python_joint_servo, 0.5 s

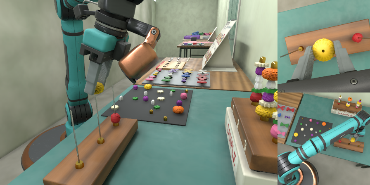R joints 54 15 81 -16 100 -45, 424 -592 182, -37 6 -93, 16 99 0, 36. Camera 582 -982 301, -15 93 -32, 99 15 -4
arm.servo_j([0.936, 0.262, 1.409, -0.272, 1.742, -0.788])
arm.gripper.move(0.036)

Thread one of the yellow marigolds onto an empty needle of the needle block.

arm.servo_j([0.936, 0.268, 1.490, -0.269, 1.657, -0.765])
arm.gripper.move(0.033)
